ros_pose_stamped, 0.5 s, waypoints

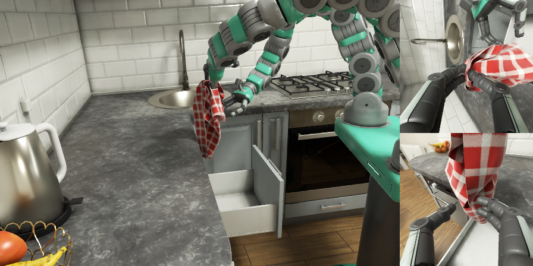R 622 -137 940, 59 69 -41, 76 -65 0, 38, tips 0 -28 145, 12 27 146, -12 28 146. L 680 -91 1088, 23 -82 -53, -15 51 -85, 0, tips 0 11 146, 12 -6 148, -12 -7 148. Camera 598 1085 1324, 11 -93 -36, -99 -9 -6
right_pose: {position: {x: 0.6219, y: -0.1366, z: 0.9396}, orientation: {x: -0.762, y: -0.351, z: -0.494, w: 0.228}}
right_gripper: {position: 0.0381}
right_thumb: {thumb_x: 0.0000, thumb_y: -0.0280, thumb_z: 0.1454}
right_index: {index_x: 0.0115, index_y: 0.0269, index_z: 0.1462}
right_middle: {middle_x: -0.0115, middle_y: 0.0275, middle_z: 0.1465}
left_pose: {position: {x: 0.6802, y: -0.0907, z: 1.0878}, orientation: {x: -0.123, y: 0.866, z: -0.480, w: 0.066}}
left_gripper: {position: 0.0003}
left_thumb: {thumb_x: 0.0000, thumb_y: 0.0111, thumb_z: 0.1464}
left_index: {index_x: 0.0115, index_y: -0.0058, index_z: 0.1482}
left_middle: {middle_x: -0.0115, middle_y: -0.0068, middle_z: 0.1477}

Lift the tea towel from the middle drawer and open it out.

right_pose: {position: {x: 0.6378, y: -0.1174, z: 0.9439}, orientation: {x: -0.762, y: -0.351, z: -0.494, w: 0.228}}
right_gripper: {position: 0.0383}
right_thumb: {thumb_x: 0.0000, thumb_y: -0.0283, thumb_z: 0.1454}
right_index: {index_x: 0.0115, index_y: 0.0273, index_z: 0.1463}
right_middle: {middle_x: -0.0115, middle_y: 0.0278, middle_z: 0.1465}
left_pose: {position: {x: 0.6802, y: -0.0907, z: 1.0879}, orientation: {x: -0.123, y: 0.866, z: -0.480, w: 0.066}}
left_gripper: {position: 0.0000}
left_thumb: {thumb_x: 0.0000, thumb_y: -0.0036, thumb_z: 0.1400}
left_index: {index_x: 0.0115, index_y: 0.0066, index_z: 0.1424}
left_middle: {middle_x: -0.0115, middle_y: 0.0041, middle_z: 0.1429}
